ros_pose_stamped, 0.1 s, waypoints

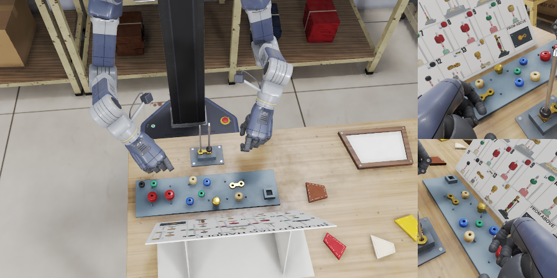R 498 -87 89, -18 26 -95, 83 56 0, 19, tips 17 23 107, 17 71 108, 6 43 74, -10 40 66, -21 39 59. L 452 149 88, -4 -37 -93, -99 12 -1, 16, tips 17 -25 107, 17 -68 108, 7 -44 74, -10 -40 66, -22 -39 59. Base. Camera 1102 -10 1101, -55 5 -83, 9 100 0
right_pose: {position: {x: 0.4982, y: -0.0868, z: 0.0889}, orientation: {x: -0.462, y: -0.872, z: -0.074, w: 0.145}}
right_gripper: {position: 0.0186}
right_thumb: {thumb_x: 0.0165, thumb_y: 0.0234, thumb_z: 0.1068}
right_index: {index_x: 0.0169, index_y: 0.0708, index_z: 0.1078}
right_middle: {middle_x: 0.0063, middle_y: 0.0432, middle_z: 0.0744}
right_ring: {ring_x: -0.0103, ring_y: 0.0400, ring_z: 0.0658}
right_little: {little_x: -0.0212, little_y: 0.0391, little_z: 0.0593}
left_pose: {position: {x: 0.4524, y: 0.1491, z: 0.0882}, orientation: {x: 0.649, y: -0.737, z: 0.126, w: 0.139}}
left_gripper: {position: 0.0159}
left_thumb: {thumb_x: 0.0167, thumb_y: -0.0251, thumb_z: 0.1065}
left_index: {index_x: 0.0170, index_y: -0.0684, index_z: 0.1081}
left_middle: {middle_x: 0.0066, middle_y: -0.0435, middle_z: 0.0742}
left_ring: {ring_x: -0.0102, ring_y: -0.0402, ring_z: 0.0659}
left_little: {little_x: -0.0217, little_y: -0.0393, little_z: 0.0592}
base: {forward: 0.0000, left: 0.0000, turn_left: 0.000}

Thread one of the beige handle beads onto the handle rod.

right_pose: {position: {x: 0.5124, y: -0.0728, z: 0.0781}, orientation: {x: -0.422, y: -0.893, z: -0.068, w: 0.143}}
right_gripper: {position: 0.0180}
right_thumb: {thumb_x: 0.0164, thumb_y: 0.0232, thumb_z: 0.1068}
right_index: {index_x: 0.0169, index_y: 0.0707, index_z: 0.1077}
right_middle: {middle_x: 0.0063, middle_y: 0.0432, middle_z: 0.0745}
right_ring: {ring_x: -0.0104, ring_y: 0.0399, ring_z: 0.0658}
right_little: {little_x: -0.0208, little_y: 0.0391, little_z: 0.0594}
left_pose: {position: {x: 0.4554, y: 0.1785, z: 0.1056}, orientation: {x: 0.629, y: -0.755, z: 0.117, w: 0.143}}
left_gripper: {position: 0.0152}
left_thumb: {thumb_x: 0.0177, thumb_y: -0.0256, thumb_z: 0.1069}
left_index: {index_x: 0.0169, index_y: -0.0684, index_z: 0.1081}
left_middle: {middle_x: 0.0066, middle_y: -0.0435, middle_z: 0.0743}
left_ring: {ring_x: -0.0102, ring_y: -0.0402, ring_z: 0.0655}
left_little: {little_x: -0.0217, little_y: -0.0393, little_z: 0.0587}
base: {forward: -0.0004, left: -0.0001, turn_left: 0.000}
